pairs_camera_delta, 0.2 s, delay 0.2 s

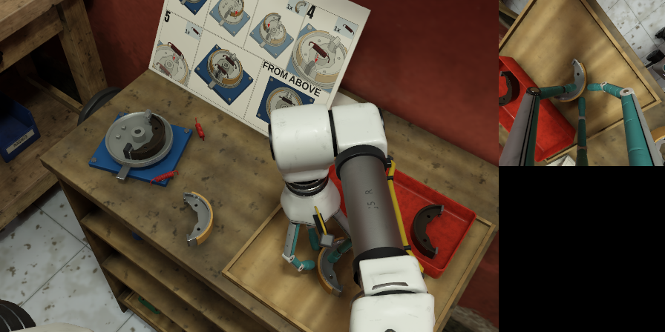R 115 147 912, 18 63 76, -94 -13 32, 26, tips 0 -19 200, 17 10 200, -16 9 200. Base. Camera 858, 0 -59 -81

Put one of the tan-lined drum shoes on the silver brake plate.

position x=+0 y=+4 z=+5 rotation rx=+0.1 ry=+0.0 rz=+0.0 grip=+1 thumb thumb_x=+0 thumb_y=+0 thumb_z=+0 middle middle_x=+0 middle_y=+0 middle_z=+0 | base forward=+0 left=+0 turn_left=+0.0
